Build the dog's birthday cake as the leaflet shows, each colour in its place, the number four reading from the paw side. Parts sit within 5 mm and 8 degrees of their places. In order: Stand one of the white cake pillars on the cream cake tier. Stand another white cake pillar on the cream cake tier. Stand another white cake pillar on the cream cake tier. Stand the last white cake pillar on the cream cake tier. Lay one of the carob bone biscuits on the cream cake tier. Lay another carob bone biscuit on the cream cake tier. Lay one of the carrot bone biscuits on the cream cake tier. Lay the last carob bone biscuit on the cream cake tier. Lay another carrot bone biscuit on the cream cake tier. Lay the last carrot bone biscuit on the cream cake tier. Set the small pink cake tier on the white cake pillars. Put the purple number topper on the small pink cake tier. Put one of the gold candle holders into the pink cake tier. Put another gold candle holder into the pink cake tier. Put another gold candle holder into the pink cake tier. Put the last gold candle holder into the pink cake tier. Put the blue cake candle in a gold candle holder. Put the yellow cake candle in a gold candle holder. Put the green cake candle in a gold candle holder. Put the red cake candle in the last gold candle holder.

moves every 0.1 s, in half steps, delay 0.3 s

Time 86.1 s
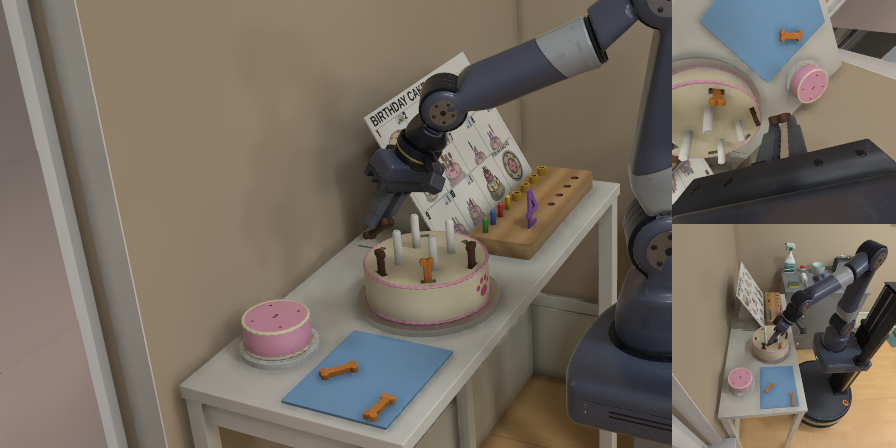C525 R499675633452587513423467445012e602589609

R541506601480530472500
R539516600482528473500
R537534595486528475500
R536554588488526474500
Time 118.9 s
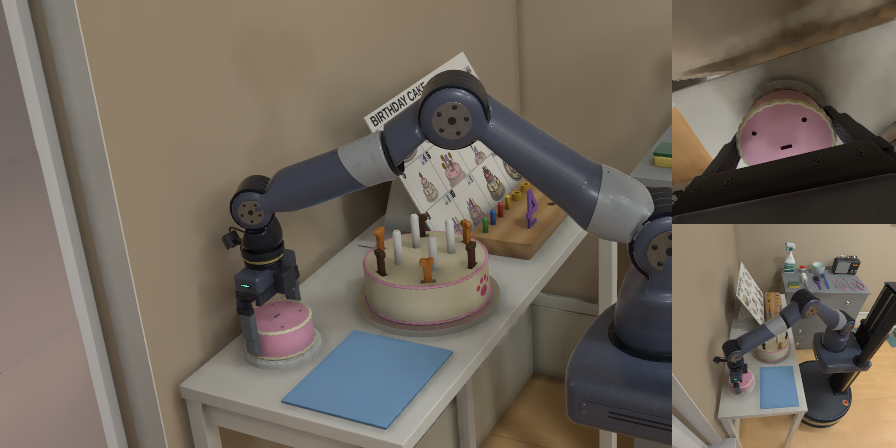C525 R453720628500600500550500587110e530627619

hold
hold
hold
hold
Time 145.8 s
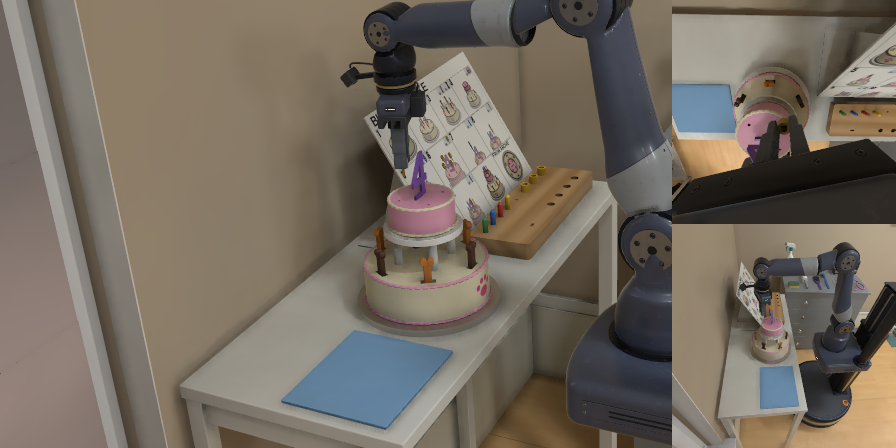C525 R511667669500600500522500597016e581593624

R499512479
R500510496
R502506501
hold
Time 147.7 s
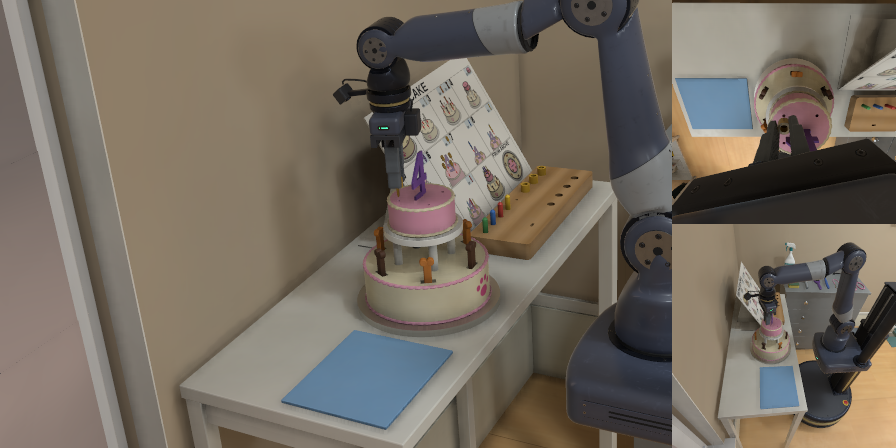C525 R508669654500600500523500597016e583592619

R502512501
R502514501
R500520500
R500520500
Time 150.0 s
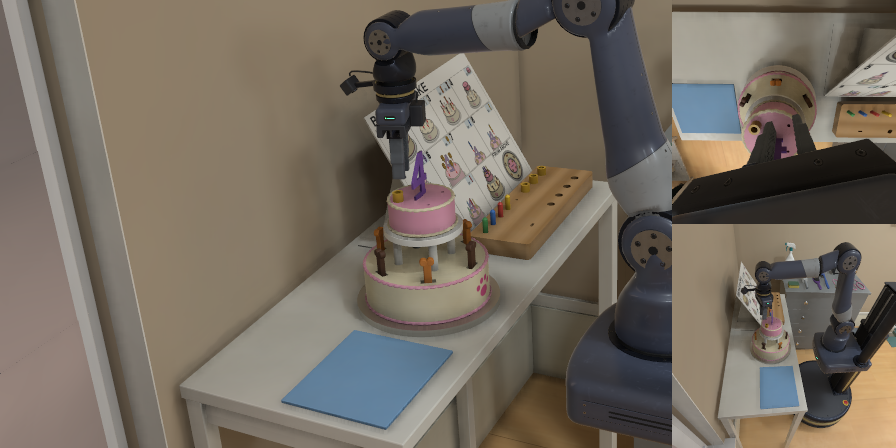C525 R510670666499600500523501597026e581593623

R544514599500498500500
R547518593500498500500
R551520593
R555520591503498499500
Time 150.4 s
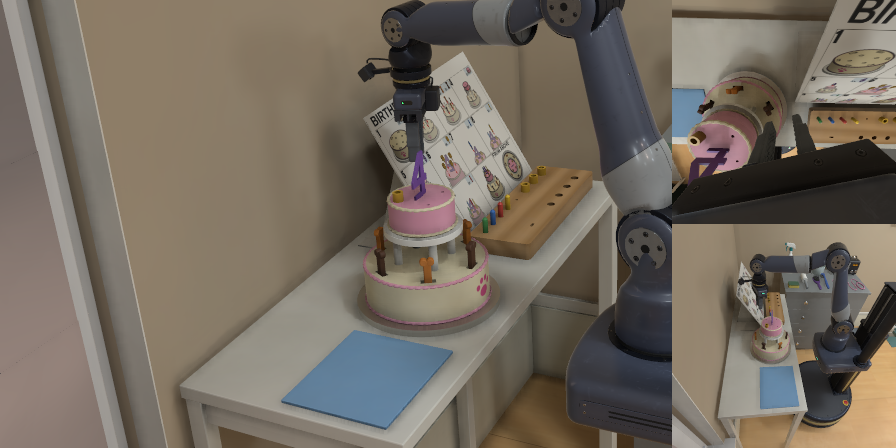C525 R519672690499600500521501598026e579595632

R556522584
R560526580501498498500
R565530580500498500500
R569534575502498501500
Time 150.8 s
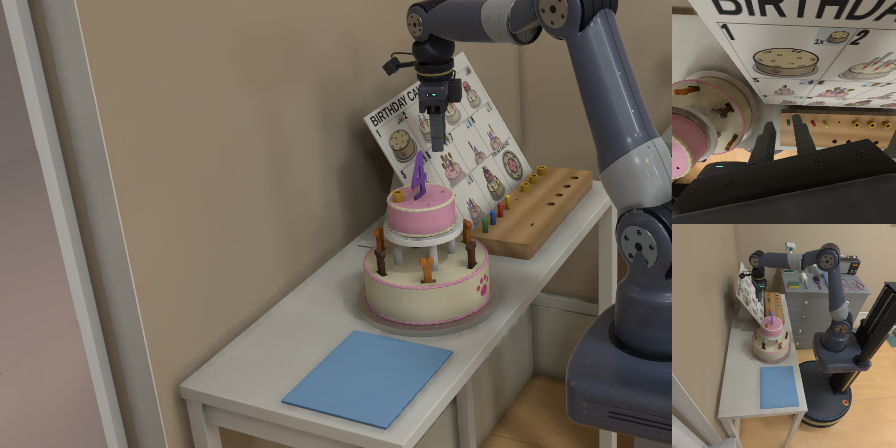C525 R529676708499600500520501598026e579599643

R572536570503498499500
R575540565501498498500
R577544561
R577550552500498500500
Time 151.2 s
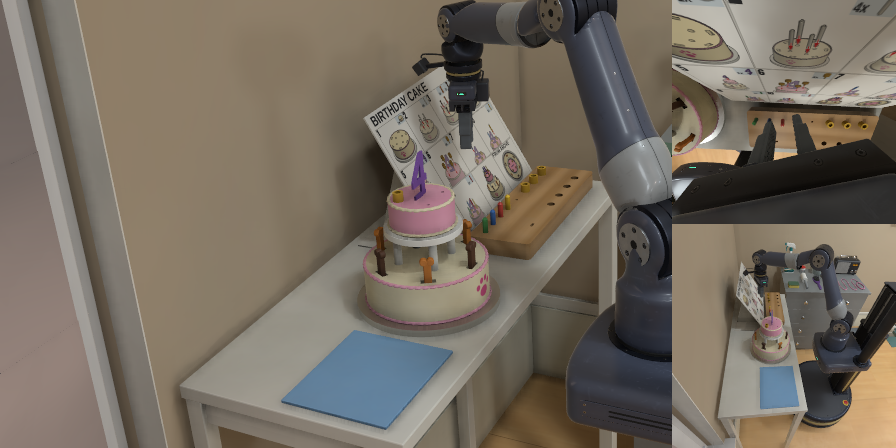C525 R545684727499600500518500598026e581603653

R576558545
R568566534503498499500
R554570523
R535560511
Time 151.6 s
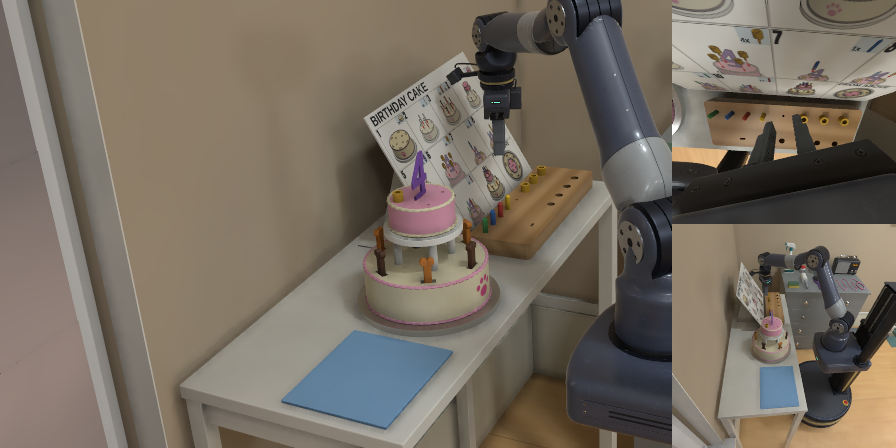C525 R562694740499600499517501599026e586609663

R518548505
R504528500
R501514498
R501504498500498500500
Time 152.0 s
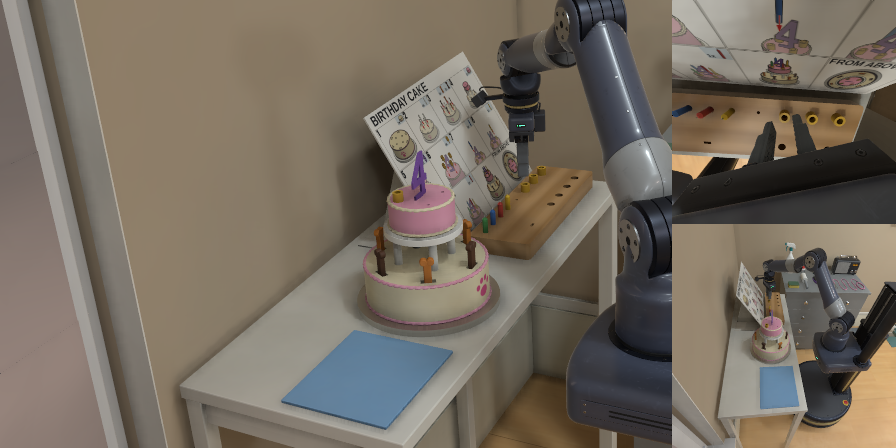C525 R572708745500600500516500599026e590614670

R501500498
R500498500500500500500
hold
hold
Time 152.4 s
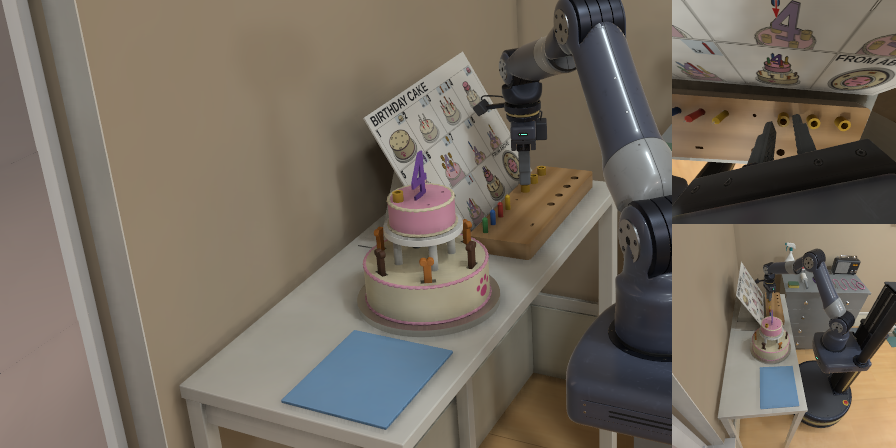C525 R572712745500600500515500599026e589615671

hold
hold
R500498496
hold
R499498497
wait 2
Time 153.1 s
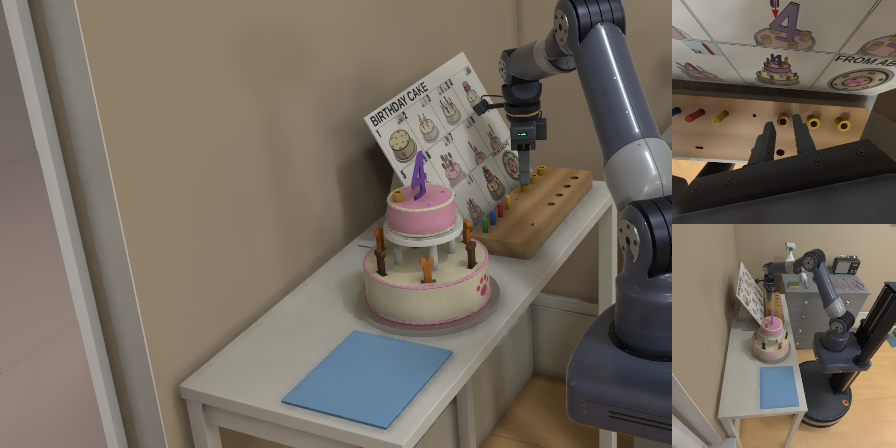C525 R572712745500600500516500599026e589615671

hold
R501510498
R502518496
R502518496
R501512498
R500508500
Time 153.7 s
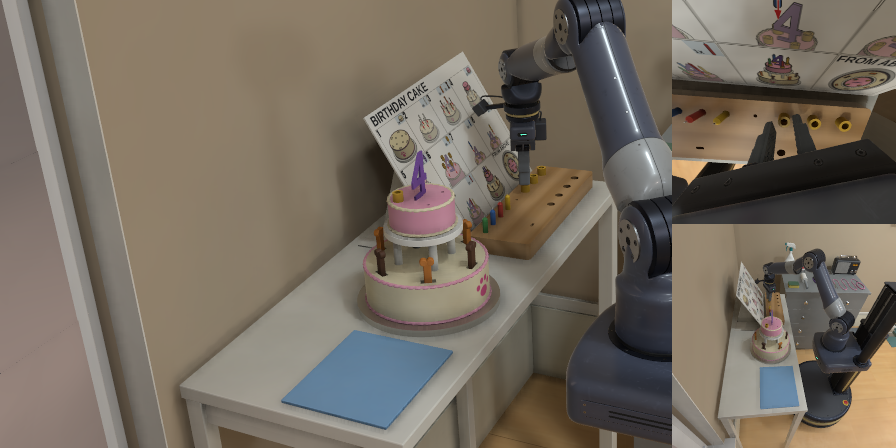C525 R572712745500600500516500599026e589615671

R501506498500500500488
hold
R501500498
hold
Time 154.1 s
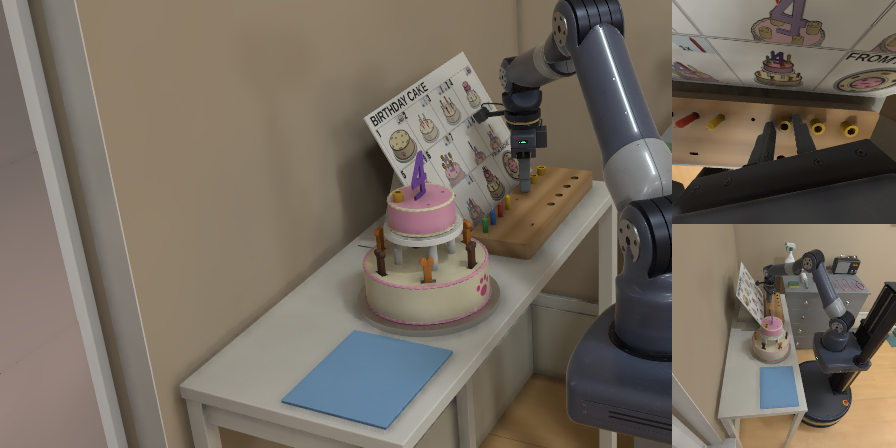C525 R572715744500600500516500599026e589616672

hold
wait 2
R498476499
R497448496
R490424484
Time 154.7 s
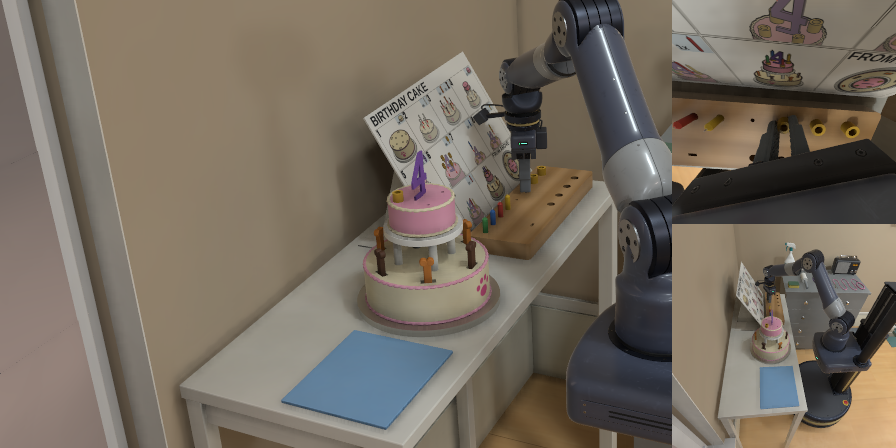C525 R572716744500600500516500599016e589616673

R480414469500502500500
R469416451
R458422436500502500500
R450430426
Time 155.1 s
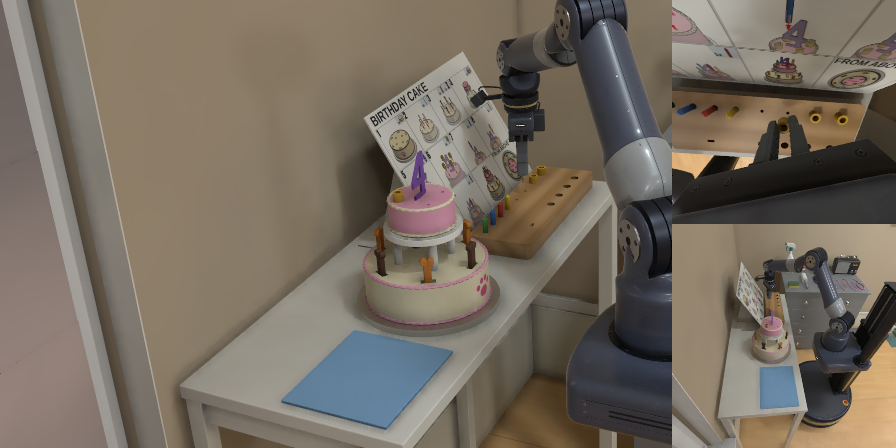C525 R571706743500600500516500599016e589612669

R446442421500502500500
R443448417
R441454417499502502500
R441458417499504502500
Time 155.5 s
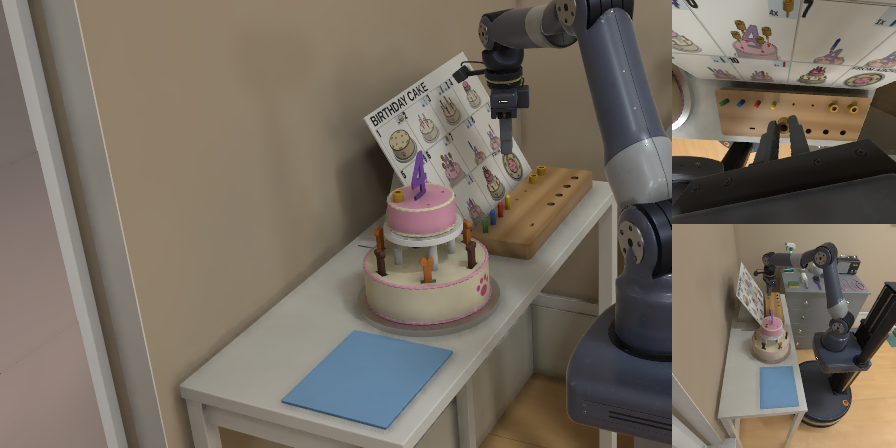C525 R560688728500600500517500598016e588603655

R440460416
R441462417498502499500
R442466415497502501500
R440470414499502502500
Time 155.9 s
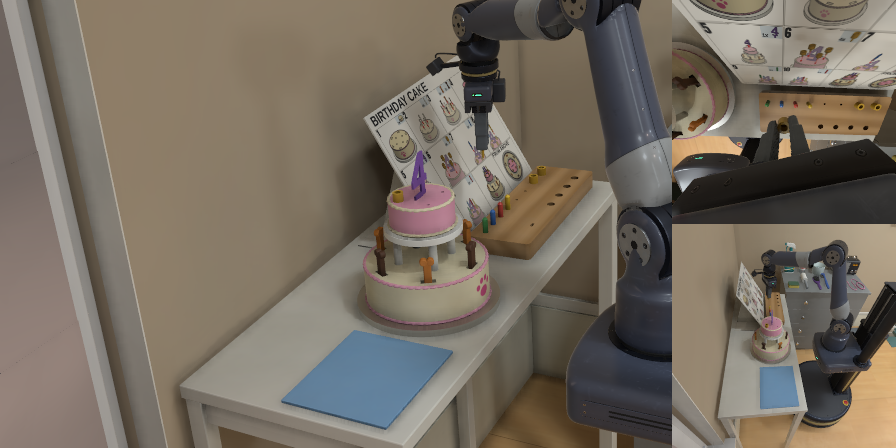C525 R549679712500600501519499598016e587596641

R441472412499502502500
R440474411
R439478413498502499500
R438482415498504499500
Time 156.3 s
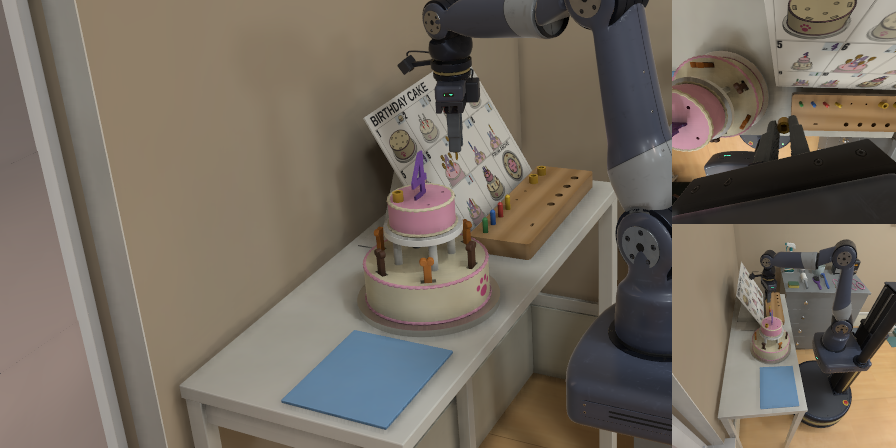C525 R535672694500600501521499598016e587593630

R444488420
R457498438
R471508461499500502500
R485514481
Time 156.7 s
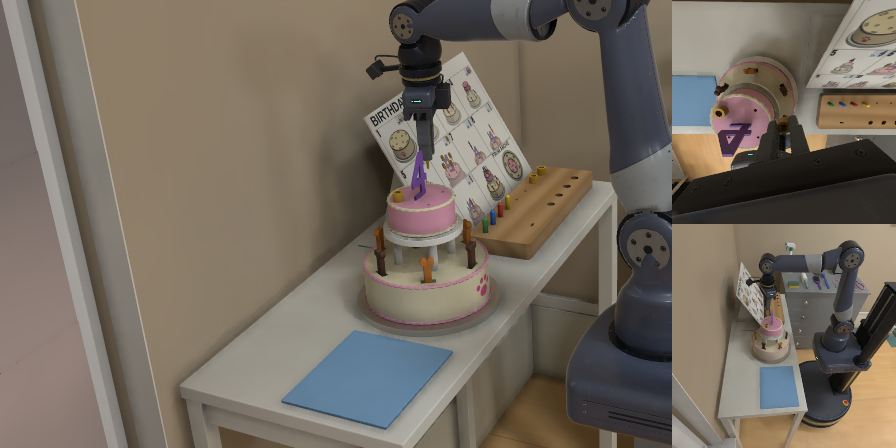C525 R522667675500600501523499597016e587592623

R496512494
R502508501
hold
hold
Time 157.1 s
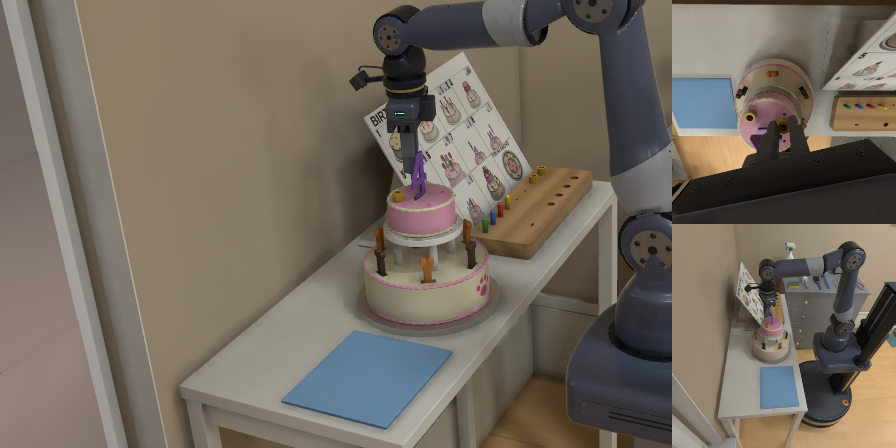C525 R514668665500600500523500597016e585592621

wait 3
R502498501
hold
hold
R502500501
hold
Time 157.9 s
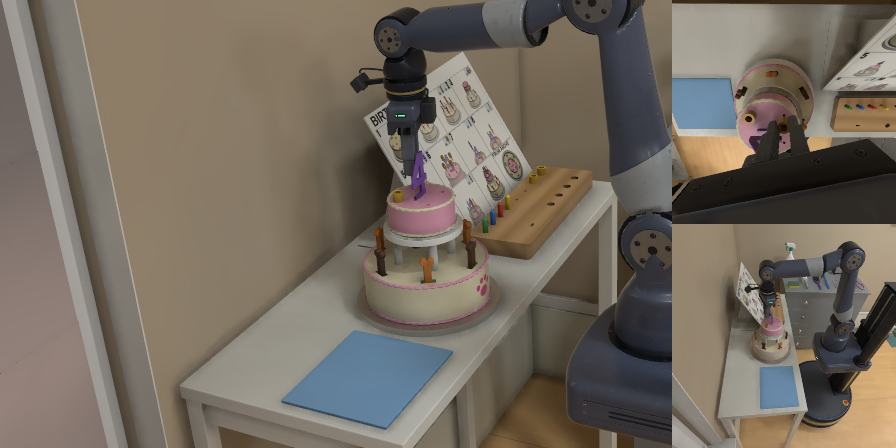C525 R514669665499600500523500597016e585592621

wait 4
R502504501
R500508500
R500508500501500503500
R501510498
R503516499500500500500
R502520501
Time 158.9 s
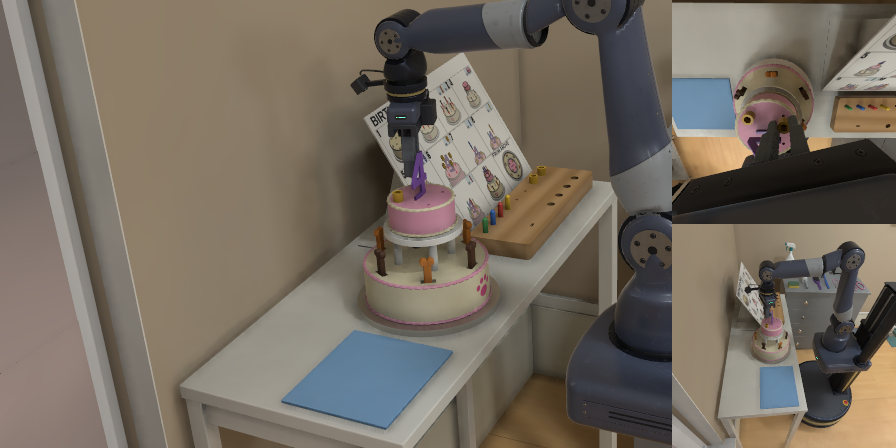C525 R514670665500600500523500597016e585592622

R502520501
R502514501
R502508501
hold
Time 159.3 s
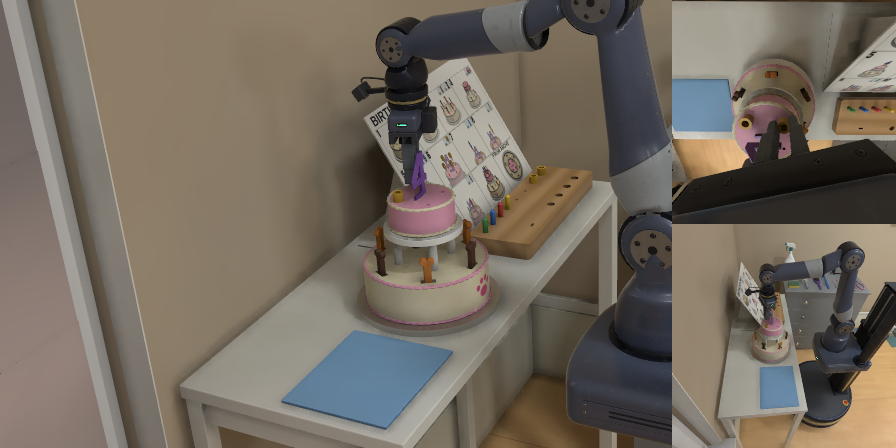C525 R514673665499600500523500597016e584592622

hold
hold
R501500498500500500510
hold
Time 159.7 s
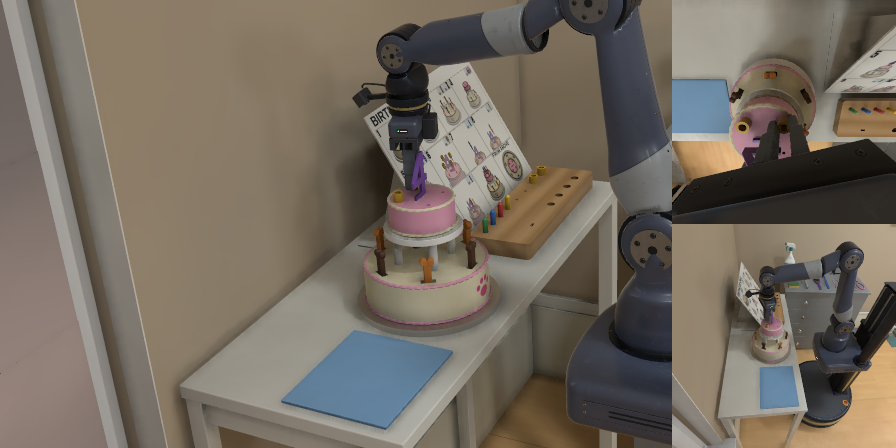C525 R515675665499600500523500597016e584592622

R502498501
hold
hold
hold
R502484501
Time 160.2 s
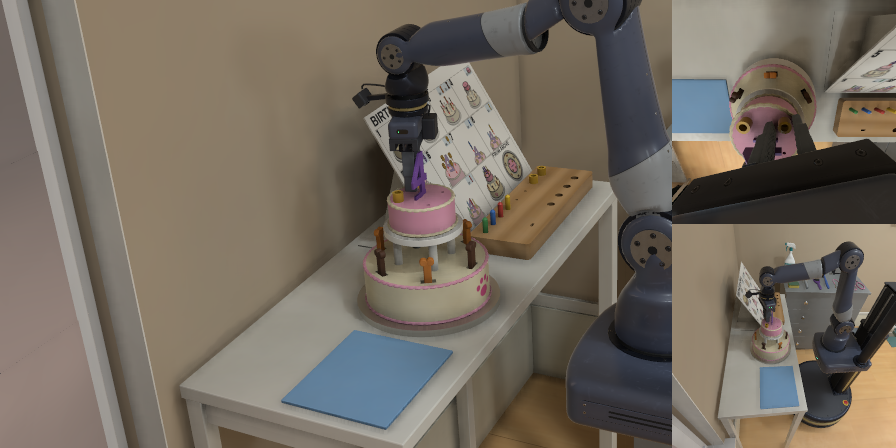C525 R515676665499600500523500597026e584592622

R503468508
R507470530
R512482556
R523492579
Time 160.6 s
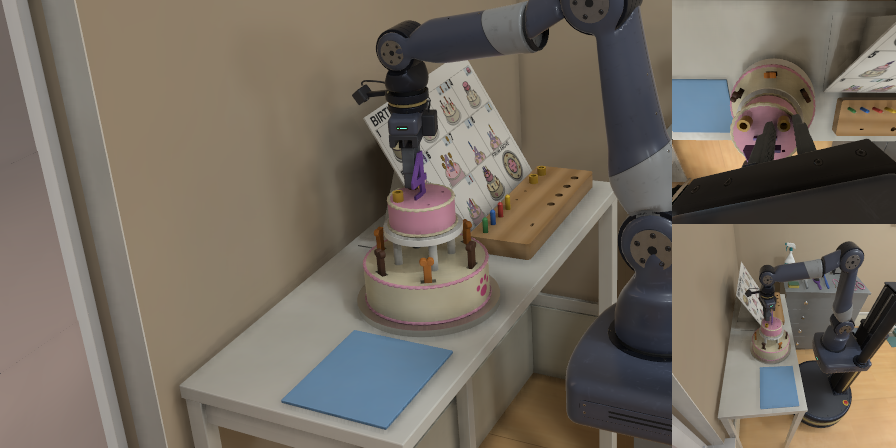C525 R515673665499600500523500597026e584592622

R528498595500498500500
R534504600
R537510599500498500500
R541512597
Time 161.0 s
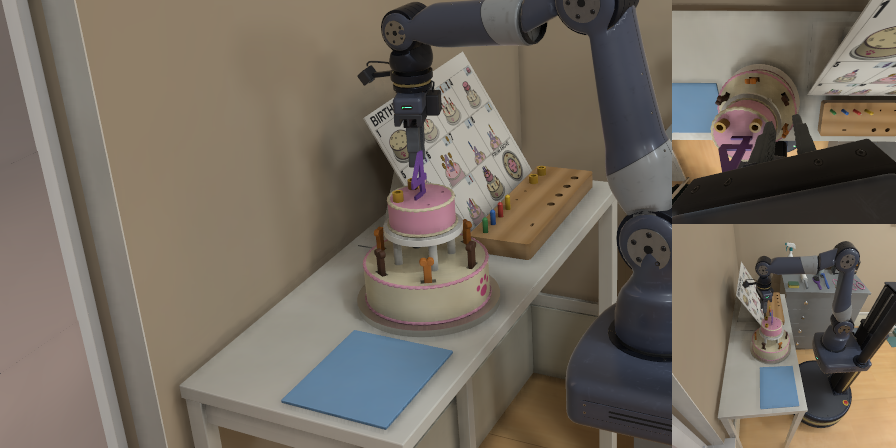C525 R518670679499600500523500597026e583593626

R544514599501498498500
R548516596
R551518591503498499500
R555520586
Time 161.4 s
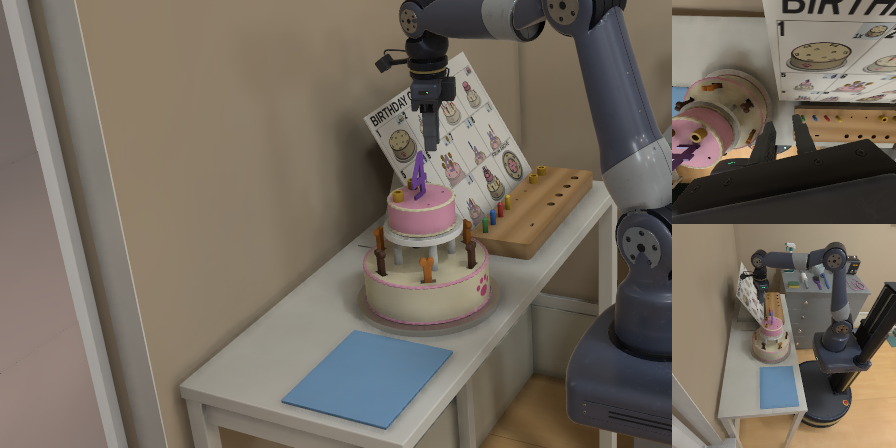C525 R525671698499600499522501598026e581596636

R556522584500498500500
R559526583500498500500
R562530581503498499500
R566532574503498499500
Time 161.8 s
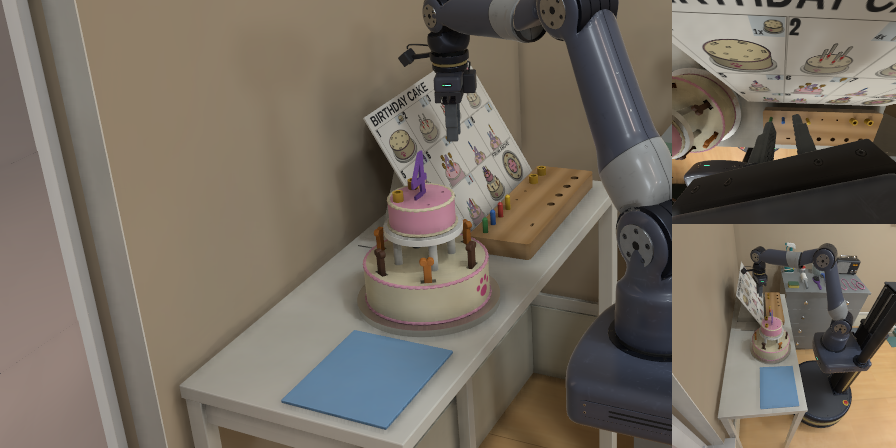C525 R538676721499600500520500598026e580601648

R570536569500498500500
R571542563500498500500
R574548558
R574552549503498499500
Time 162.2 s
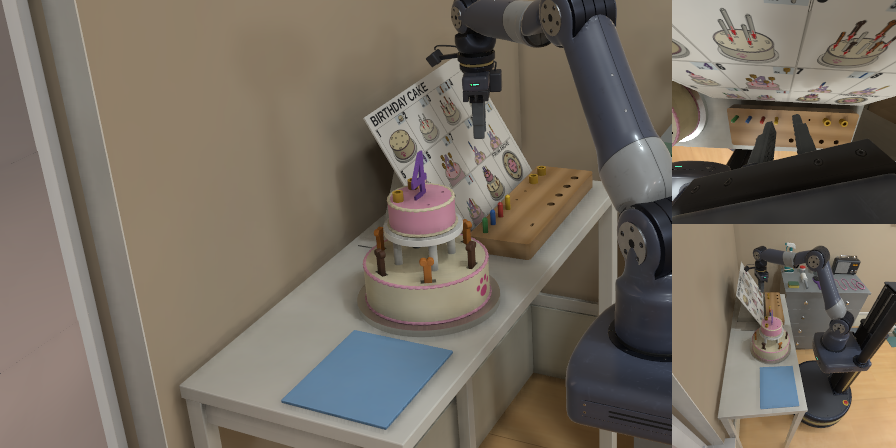C525 R550682736500600500518500598026e583607660

R571560541
R562568529501498498500
R550570521
R530560511
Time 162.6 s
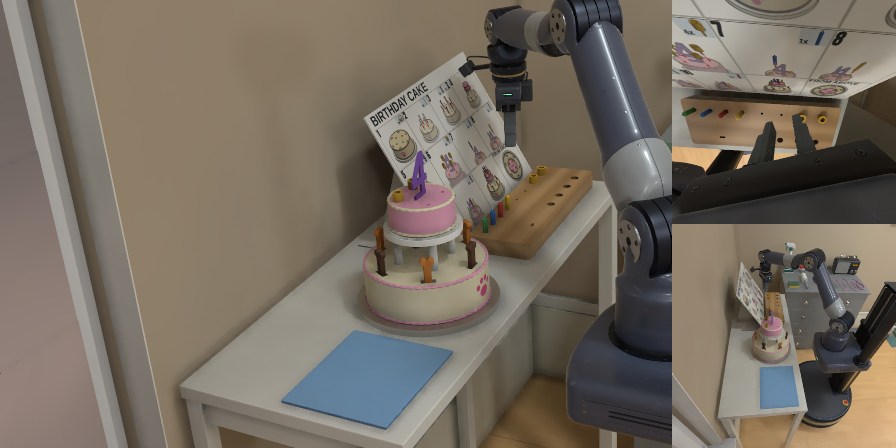C525 R566693749499600500517500599026e588614670

R514544503
R505526498
R503514499
hold
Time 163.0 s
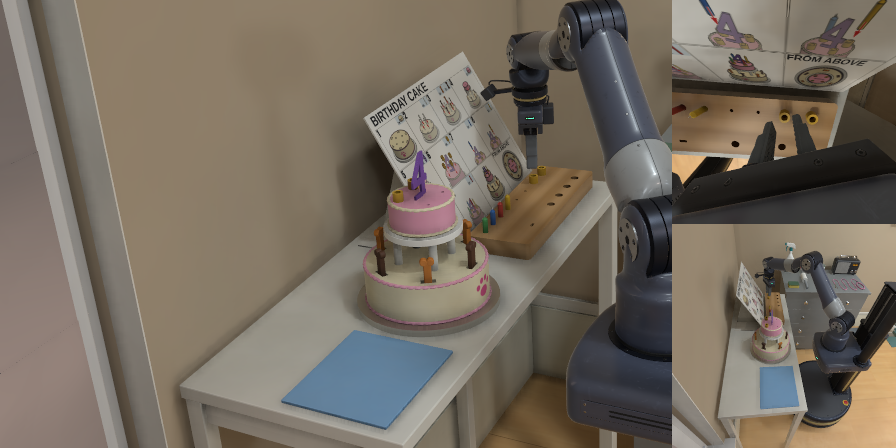C525 R577709754500600500516500599026e592620676

R499500497
hold
hold
hold
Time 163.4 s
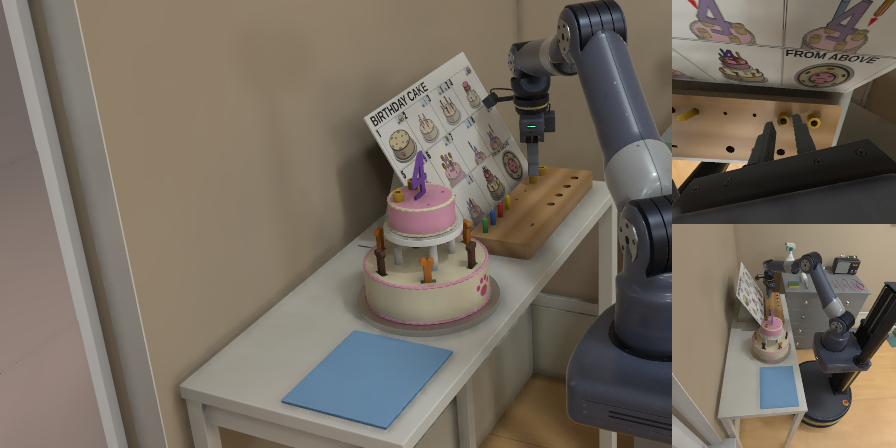C525 R578712754500600500516500599026e592621677

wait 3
R499498497
hold
hold
R501498498
R501500498
R501508498
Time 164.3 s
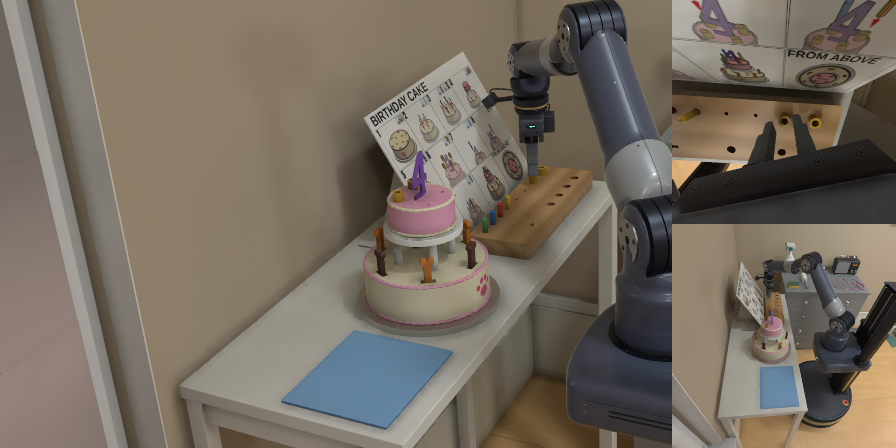C525 R577712754500600500516500599026e592621677

R501516498500498500500
R501516498
R501512498
R501508498
R499506497
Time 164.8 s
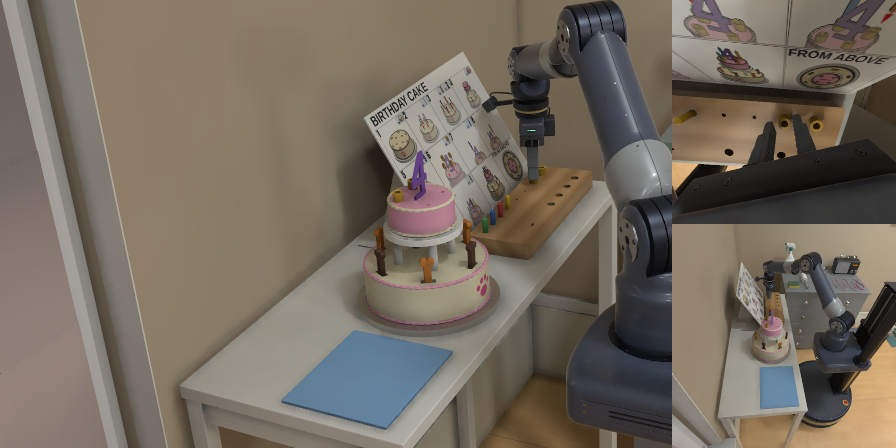C525 R577713754500600500515500599026e591621678

hold
hold
R501498498500500500488
hold
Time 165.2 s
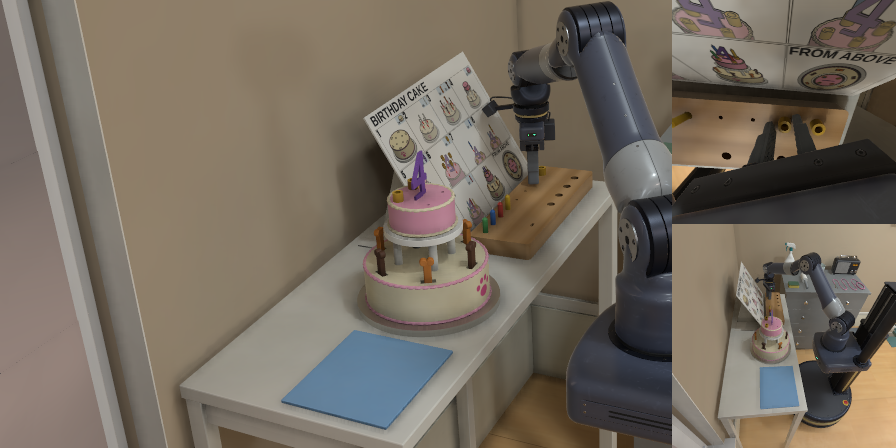C525 R577716754500600500515500599026e591622678

R501500498
hold
hold
R501500498
hold
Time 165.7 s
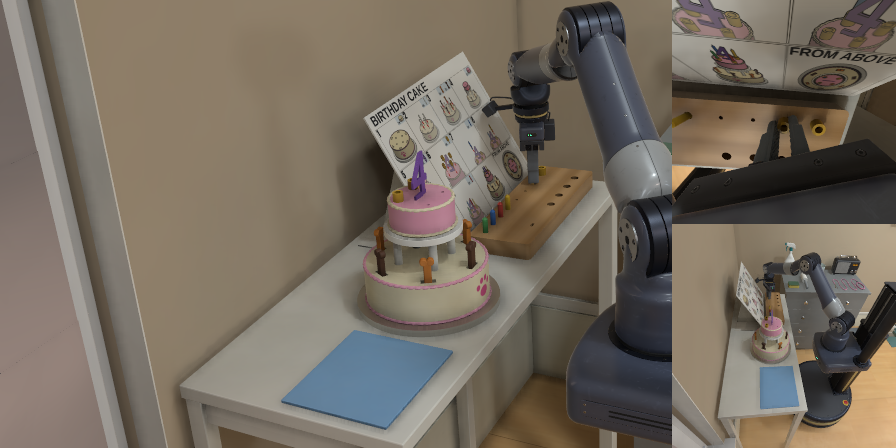C525 R577716754500600500515500599016e591622678

hold
R500478500
R499454497
R497434483
R496428464
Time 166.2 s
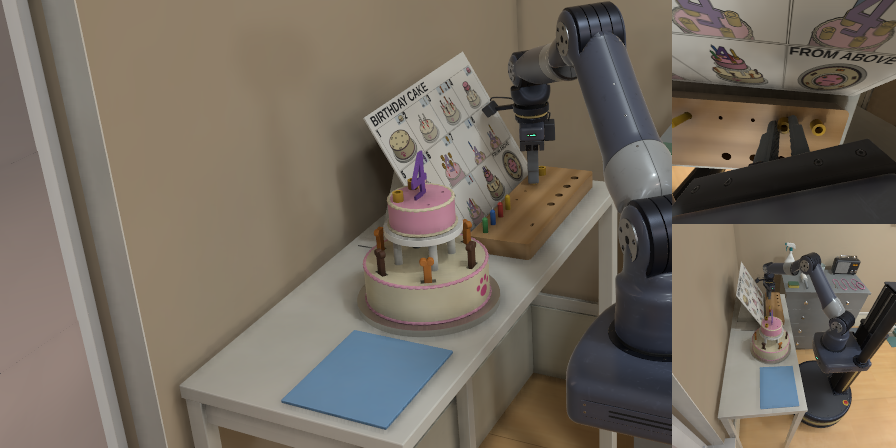C525 R577716754500600500515500599016e591622678

R491428442500502500500
R488436422
R484446411499502502500
R482452408
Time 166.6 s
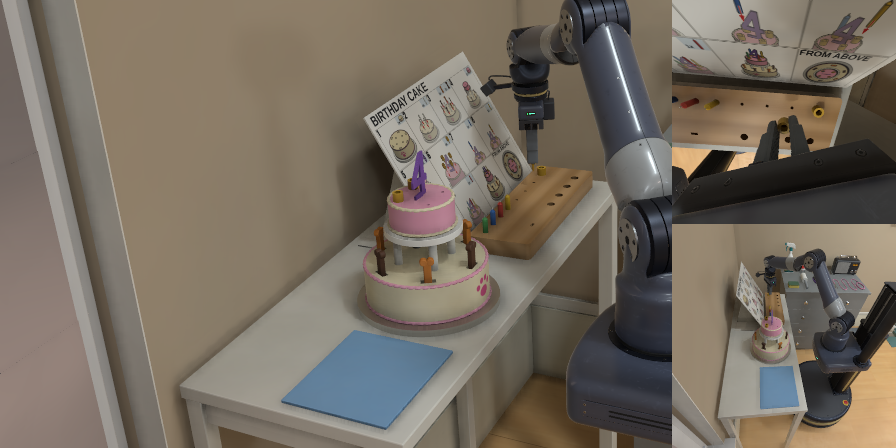C525 R577702749500600500515500599016e592616673

R478458406500502500500
R475460402
R475464404498502499500
R472466405
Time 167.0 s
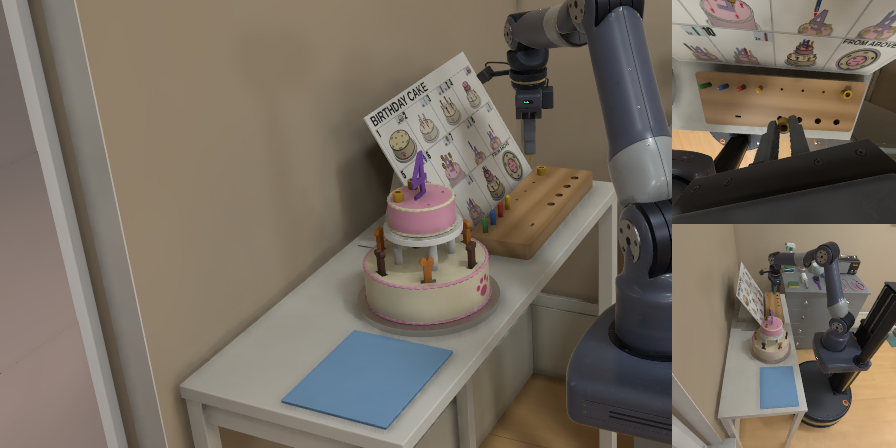C525 R573690730500600500517500599016e593603656

R467468405497502501500
R465468406499502502500
R461470409500502500500
R457470409498502499500
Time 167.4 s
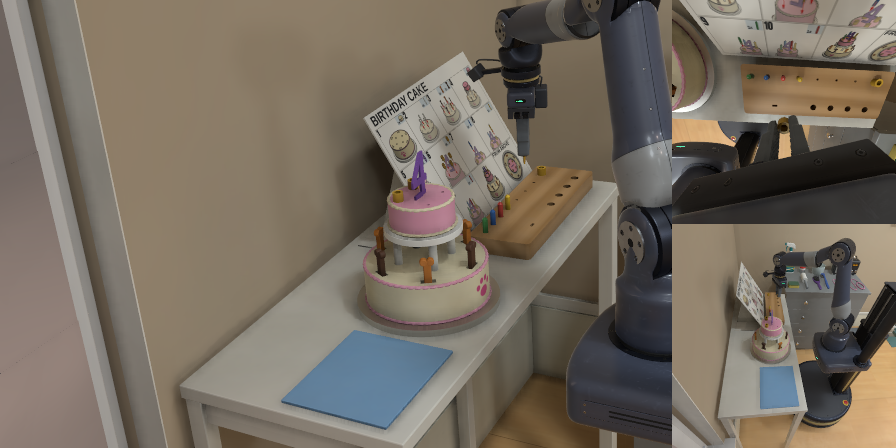C525 R567684712500600501518499598016e594594637

R454472409497502501500
R451474410499502502500
R447476415
R442476415497502501500
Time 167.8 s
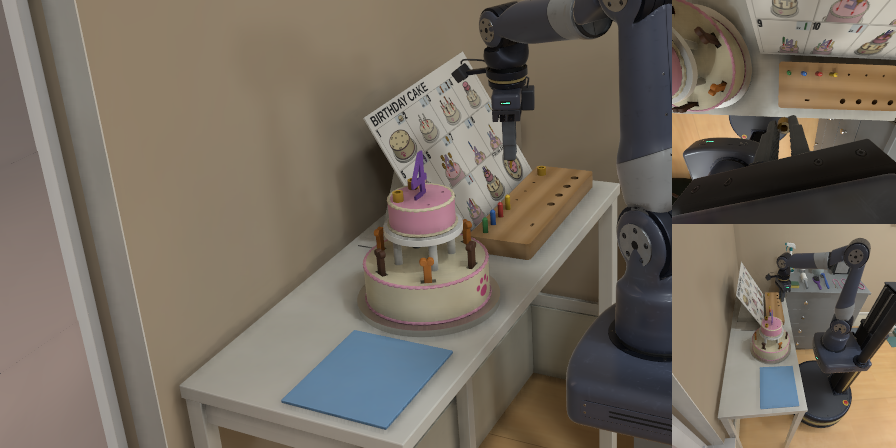C525 R559677692500600501520499598016e597590622

R440478416
R435478420500502500500
R430480422500502500500
R427484427497502501500
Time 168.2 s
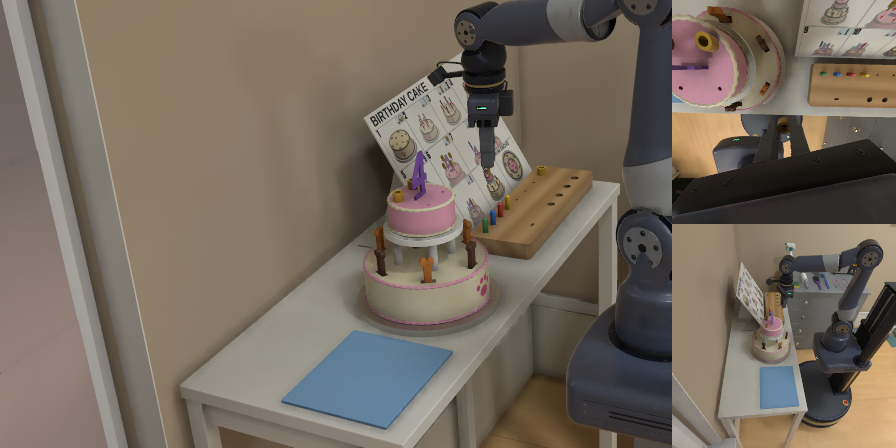C525 R545671670500600500521500598016e601589612

R426488438
R430494447
R445502463499502502500
R463508479
